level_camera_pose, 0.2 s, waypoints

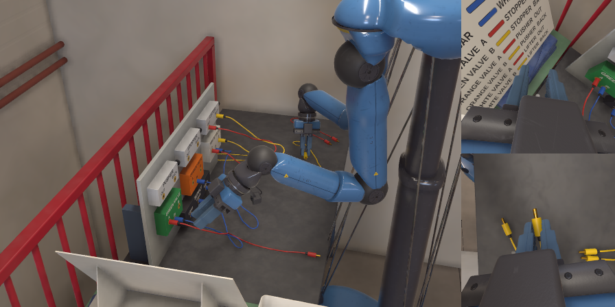R 253 1057 1699, -5 93 -35, -100 -4 2, 12. L -105 849 1054, -72 67 -15, -21 0 98, 28. Base. Camera 1157, -2 53 85, 100 3 0
R563764675495593465400496502012 L474712514428567485479500598028 B500500500

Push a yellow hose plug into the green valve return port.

R554752672486595470401488507000
